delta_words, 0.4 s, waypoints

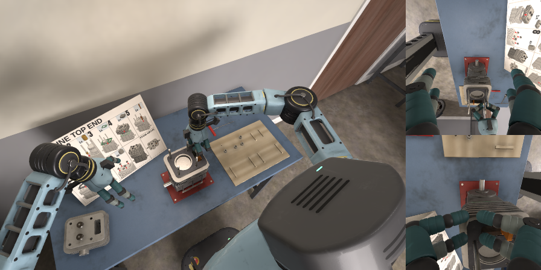R 16 739 416, 1 100 -8, 49 -8 -87, 8, tips 19 -13 108, 19 12 107, -19 16 108, -19 -15 107. L -216 619 221, 27 95 15, -49 1 87, 112, tips 19 67 131, 19 -66 131, -19 -66 131, -19 66 131. Base. Camera 923, 5 84 54, 100 -6 0

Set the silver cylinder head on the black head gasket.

R right 0 open 24t500489502i500513502m500509501r500490502 L right 0 close 1i500500500m500500500r500500500 B500500500
